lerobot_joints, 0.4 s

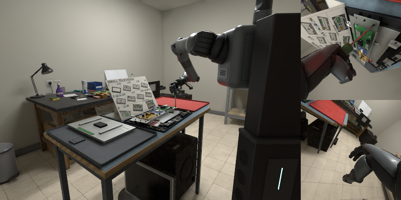R joints -35 105 2 84 -26 44 102, 468 -516 183, 0 0 -100, 84 54 0, 63, tips 16 7 123, 27 86 125, 6 86 125, -16 86 121. L joints 93 35 -122 71 107 -115 70, 488 300 169, -95 24 -21, -30 -88 37, 0, tips 23 -35 94, 25 -41 67, 6 -39 66, -13 -37 59. Torso joints 739. Base. Camera -683 453 370, 98 1 -22, 1 -100 -1
{"right_j1.pos": -34.7, "right_j2.pos": 105.0, "right_j3.pos": 1.8, "right_j4.pos": 83.7, "right_j5.pos": -26.2, "right_j6.pos": 43.9, "right_j7.pos": 102.4, "right_grip.pos": 65, "right_thumb_x.pos": 16.5, "right_thumb_y.pos": 7.1, "right_thumb_z.pos": 123.4, "right_index_x.pos": 27.1, "right_index_y.pos": 86.0, "right_index_z.pos": 124.7, "right_middle_x.pos": 5.6, "right_middle_y.pos": 86.2, "right_middle_z.pos": 124.8, "right_ring_x.pos": -16.1, "right_ring_y.pos": 86.0, "right_ring_z.pos": 121.2, "left_j1.pos": 92.5, "left_j2.pos": 35.5, "left_j3.pos": -122.4, "left_j4.pos": 71.5, "left_j5.pos": 107.3, "left_j6.pos": -115.0, "left_j7.pos": 70.0, "left_grip.pos": 0, "left_thumb_x.pos": 22.6, "left_thumb_y.pos": -35.1, "left_thumb_z.pos": 94.2, "left_index_x.pos": 24.5, "left_index_y.pos": -41.0, "left_index_z.pos": 67.3, "left_middle_x.pos": 5.6, "left_middle_y.pos": -39.5, "left_middle_z.pos": 65.7, "left_ring_x.pos": -13.0, "left_ring_y.pos": -36.9, "left_ring_z.pos": 59.2, "t1.pos": 739.1, "forward.pos": 0.0, "left.pos": 0.0, "turn_left.pos": 0.0}

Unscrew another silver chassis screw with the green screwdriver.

{"right_j1.pos": -33.2, "right_j2.pos": 105.7, "right_j3.pos": -0.6, "right_j4.pos": 83.9, "right_j5.pos": -24.8, "right_j6.pos": 43.3, "right_j7.pos": 101.5, "right_grip.pos": 65, "right_thumb_x.pos": 16.7, "right_thumb_y.pos": 7.7, "right_thumb_z.pos": 123.4, "right_index_x.pos": 27.3, "right_index_y.pos": 85.3, "right_index_z.pos": 124.7, "right_middle_x.pos": 5.6, "right_middle_y.pos": 86.8, "right_middle_z.pos": 124.6, "right_ring_x.pos": -16.3, "right_ring_y.pos": 86.0, "right_ring_z.pos": 121.2, "left_j1.pos": 93.9, "left_j2.pos": 25.9, "left_j3.pos": -135.7, "left_j4.pos": 55.2, "left_j5.pos": 131.7, "left_j6.pos": -115.6, "left_j7.pos": 70.7, "left_grip.pos": 0, "left_thumb_x.pos": 22.7, "left_thumb_y.pos": -36.1, "left_thumb_z.pos": 93.7, "left_index_x.pos": 24.4, "left_index_y.pos": -40.9, "left_index_z.pos": 66.2, "left_middle_x.pos": 5.6, "left_middle_y.pos": -41.6, "left_middle_z.pos": 59.9, "left_ring_x.pos": -13.0, "left_ring_y.pos": -38.0, "left_ring_z.pos": 58.3, "t1.pos": 742.0, "forward.pos": 0.0, "left.pos": 0.0, "turn_left.pos": 0.0}
